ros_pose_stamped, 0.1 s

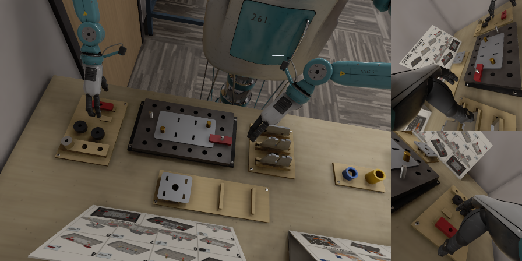R 288 -503 54, 0 1 -100, 100 0 0, 93, tips 15 -7 124, 22 101 126, 4 101 125. L 347 32 139, 0 0 -100, -76 65 0, 83, tips 15 2 125, 24 -96 125, 7 -96 125. Base. Camera 766 -187 800, -49 2 -87, -12 99 10
right_pose: {position: {x: 0.2879, y: -0.5027, z: 0.0542}, orientation: {x: -0.708, y: -0.707, z: -0.003, w: 0.002}}
right_gripper: {position: 0.0932}
right_thumb: {thumb_x: 0.0150, thumb_y: -0.0074, thumb_z: 0.1242}
right_index: {index_x: 0.0216, index_y: 0.1006, index_z: 0.1257}
right_middle: {middle_x: 0.0037, middle_y: 0.1011, middle_z: 0.1254}
left_pose: {position: {x: 0.3471, y: 0.0320, z: 0.1392}, orientation: {x: 0.419, y: -0.908, z: 0.000, w: 0.000}}
left_gripper: {position: 0.0834}
left_thumb: {thumb_x: 0.0153, thumb_y: 0.0024, thumb_z: 0.1246}
left_index: {index_x: 0.0238, index_y: -0.0959, index_z: 0.1253}
left_middle: {middle_x: 0.0068, middle_y: -0.0963, middle_z: 0.1251}
base: {forward: 0.0000, left: 0.0000, turn_left: 0.000}

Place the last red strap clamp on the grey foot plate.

right_pose: {position: {x: 0.2871, y: -0.5069, z: 0.0522}, orientation: {x: -0.710, y: -0.704, z: -0.001, w: 0.002}}
right_gripper: {position: 0.0935}
right_thumb: {thumb_x: 0.0148, thumb_y: -0.0073, thumb_z: 0.1246}
right_index: {index_x: 0.0215, index_y: 0.1006, index_z: 0.1257}
right_middle: {middle_x: 0.0037, middle_y: 0.1008, middle_z: 0.1254}
left_pose: {position: {x: 0.3471, y: 0.0322, z: 0.1391}, orientation: {x: 0.419, y: -0.908, z: 0.000, w: 0.000}}
left_gripper: {position: 0.0832}
left_thumb: {thumb_x: 0.0154, thumb_y: 0.0023, thumb_z: 0.1246}
left_index: {index_x: 0.0238, index_y: -0.0961, index_z: 0.1253}
left_middle: {middle_x: 0.0068, middle_y: -0.0965, middle_z: 0.1251}
base: {forward: -0.0001, left: -0.0002, turn_left: 0.000}
